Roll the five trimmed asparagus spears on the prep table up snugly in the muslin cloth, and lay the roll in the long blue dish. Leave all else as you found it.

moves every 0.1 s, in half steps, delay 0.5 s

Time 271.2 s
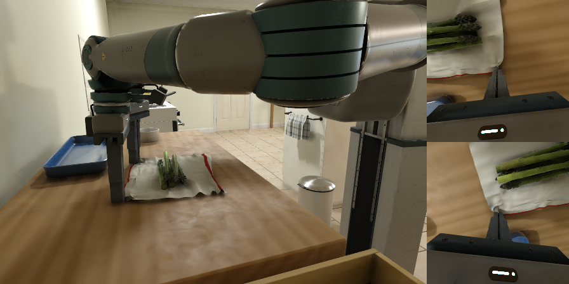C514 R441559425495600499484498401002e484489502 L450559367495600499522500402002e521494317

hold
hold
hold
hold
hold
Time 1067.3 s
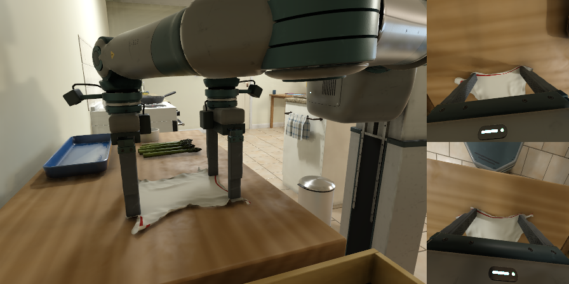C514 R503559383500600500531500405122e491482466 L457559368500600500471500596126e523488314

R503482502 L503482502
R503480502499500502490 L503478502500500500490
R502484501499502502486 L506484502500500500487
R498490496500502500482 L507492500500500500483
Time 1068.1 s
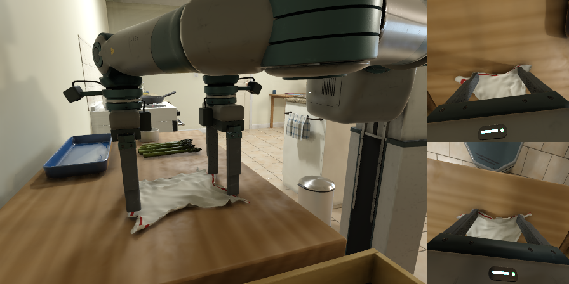C514 R503557382500600500531500405113e491480466 L457557368500600500471500596113e523487314

R481498468 L537498481
R477498463500502500485 L543500478500500500486
R472498455 L550500476
R472498455 L552498477
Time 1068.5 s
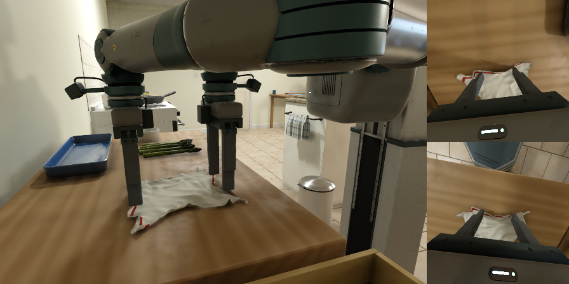C514 R502556381500600500530500405080e491480465 L459556367500600500471500596083e524487313

R481498468 L537498484
hold
hold
hold
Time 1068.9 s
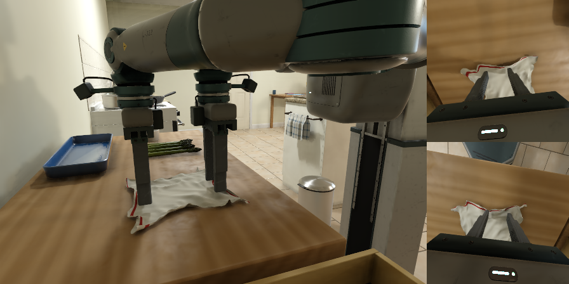C514 R498556375501600500529500404051e494480460 L465556364500600500471500596055e529487308

hold
hold
hold
hold
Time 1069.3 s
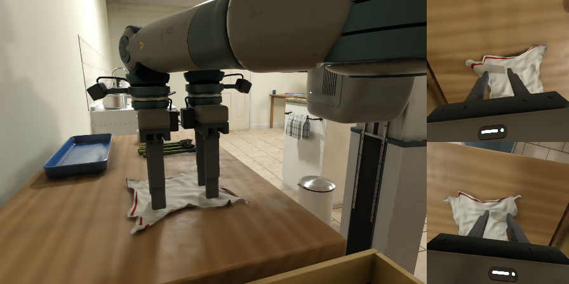C514 R495556369501600501529500404051e497481454 L471556361500600500471500596055e534487304

L503498499
hold
hold
hold
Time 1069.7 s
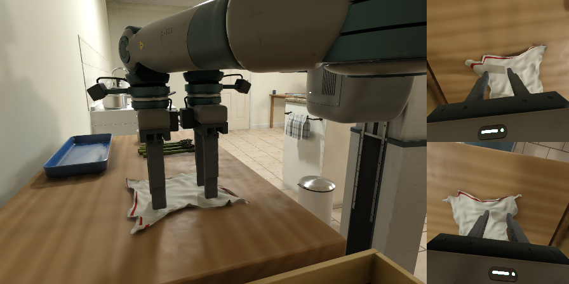C514 R494556369500600500529500404051e497481454 L471556361500600500471500596055e534487304

R502500504499500502505 L502498501500500500505
R502502504 L501500503
R501504506500500500505 L501504503500502500508
R501506506 L502506504
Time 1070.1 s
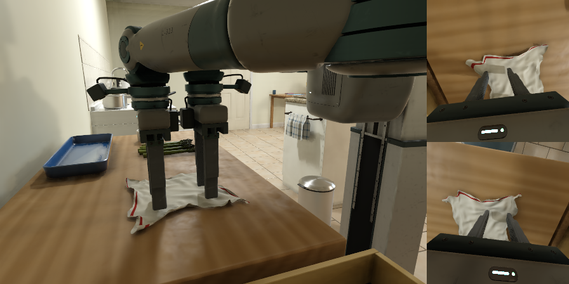C514 R495556369500600500529500404051e497481454 L471556361500600500471500596055e534487303

R501508506500500500505 L503508502498502499504
R501508506 L503508502
R501508506 L503508502
R501504506
hold
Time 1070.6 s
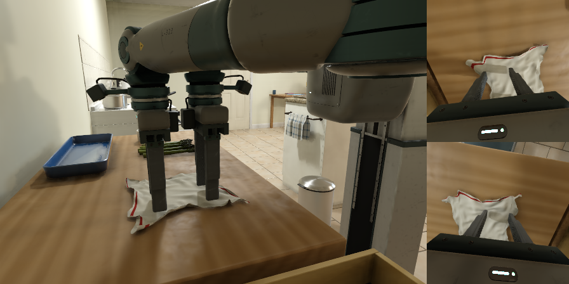C514 R495556369500600500529500404061e496481454 L471557361500600500472500596064e534487304

L502498501
hold
hold
R502500504 L502500501
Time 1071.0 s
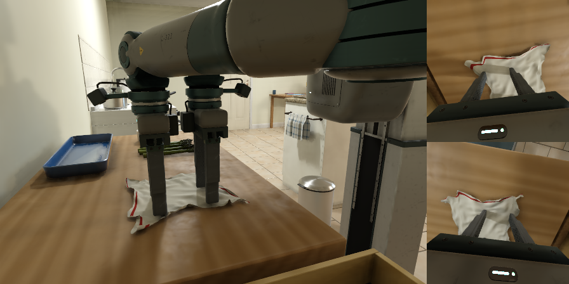C514 R494558370500600500529500404066e496482455 L471559361501600500472500596068e534488304

R503504502 L502504501
R502506501 L502508501
R502508501
R502510501
L502508501
R502508501
L502508501500500500500
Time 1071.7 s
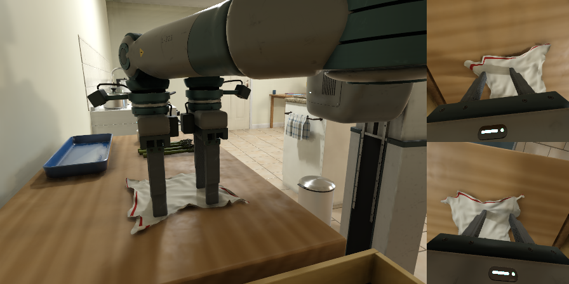C514 R494559370500600500529500404066e496482455 L471559361501600500472500596068e534488304

R502506501
hold
hold
hold
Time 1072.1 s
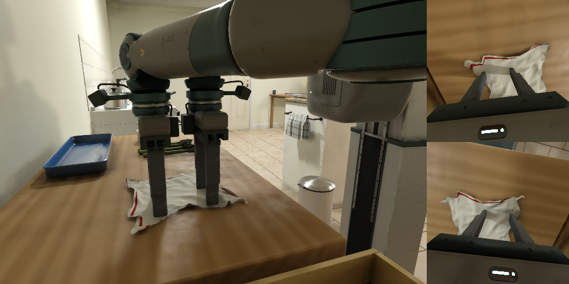C514 R494559370500600500529500404066e496483455 L471559361500600500472500596068e534488304

L502506501
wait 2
R502506501500500500503 L502506501500500500503
R504506501 L500506500
R506506499500502500504 L499508497500500500506
R507506500
R508506498500500500504 L498506496500500500504
R508506498 L498506496
R508506498 L498506496
hold
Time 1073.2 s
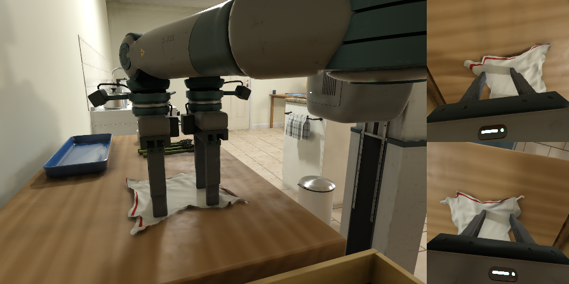C514 R494559370500600500529500404069e496483455 L471559361500600500472500596071e534488304

hold
hold
R506506502501500498503 L499508497499498502504
R507506500 L498506496
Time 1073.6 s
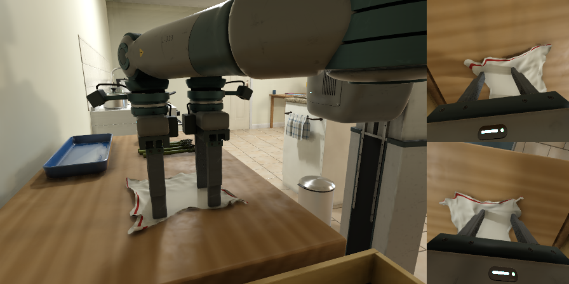C514 R495559370500600500528500404076e496483454 L471559360501600500473500596077e534488304

R510506499500500500505 L498506496500498500504
R511508498 L497506493
R513506499500500500504 L496508492500498500503
R514506497 L496506492
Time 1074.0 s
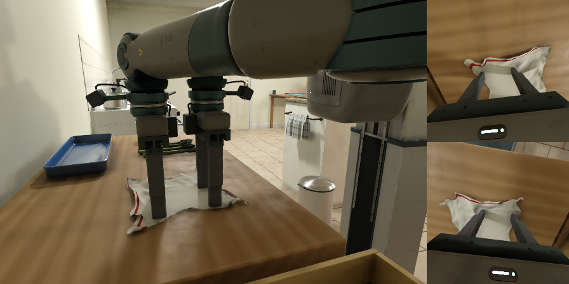C514 R495559370499600500528500404076e496483454 L471559360501600500473500596078e534488304

R514506497 L496506492499498502500
hold
R510508499
hold
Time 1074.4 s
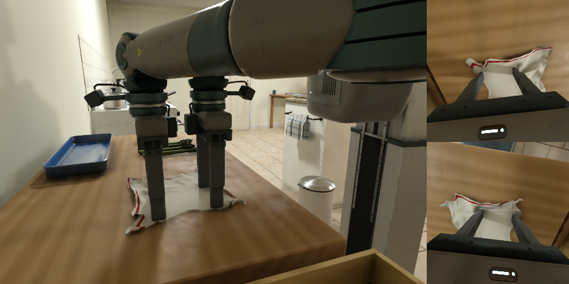C514 R496559369499600500528500404086e497483454 L471559359501600500472500596086e534488304

hold
hold
R507506500501498498504 L498506496499500502504
R510506499
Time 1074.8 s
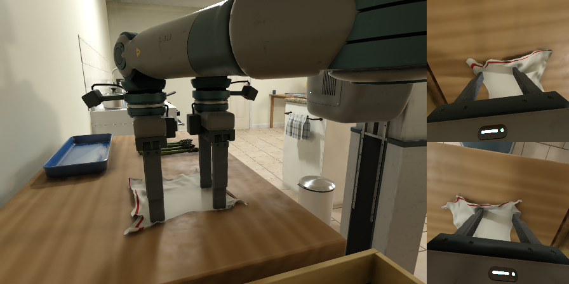C514 R497559369499600500528500404086e497483453 L470559359501600500471500596086e534488303

R510508499501498498506 L496508495499500502504
R513508499 L496506495
R513506499501498498504 L494506494498500499504
R513506499 L494506494
hold
R510508499
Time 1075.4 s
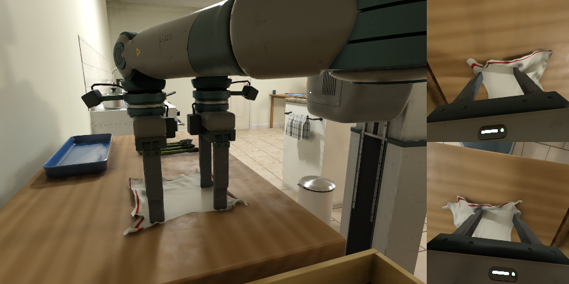C514 R497559369499600500528500404089e497483453 L470559358500600500471500596090e534488303

hold
hold
hold
hold
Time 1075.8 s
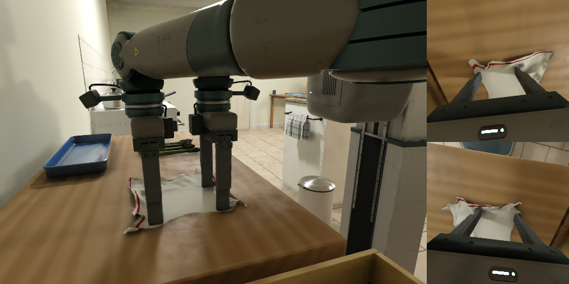C514 R498559368499600500528500404095e497483453 L470559358501600500472500596096e534488303

R507506500 L499506497499498502497
hold
R506504502498498499497 L501504498
R504504501
hold
L503504499
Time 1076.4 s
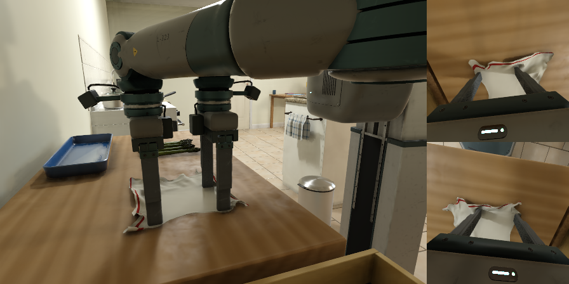C514 R498559368499600500528500404095e497483453 L469559357501600500472500596096e534488303

R503504499
R501504498 L504502501500500500500
L504504501
hold
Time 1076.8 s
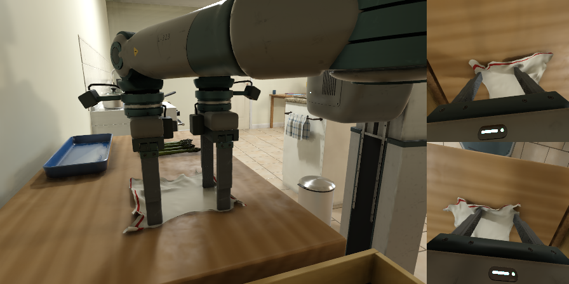C514 R499559368500600500529500404093e497483453 L469559357500600500471500596093e534488303

R502504501
hold
hold
hold
hold
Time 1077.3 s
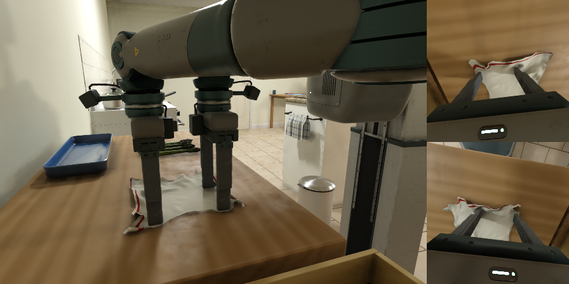C514 R498559368500600500529500404093e497483453 L470559357500600500471500596093e535488303

hold
hold
L502506501
hold
R502502501 L502504501
hold
R502504501
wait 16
R502502501
hold
R502504501
hold
hold
hold
hold
hold
hold
hold
hold
hold
hold
hold
hold
R502502501
hold
R502504501
hold
L502502501
hold
hold
R502500501 L502500501
R502498501 L502496501
R502492501 L502492501
R502486501 L502488501
R503480502 L503482502
R503478502 L505478503500498500500
R502484504500490500500 L505482503500488500500
R499490504500478500503 L503490502500476500500
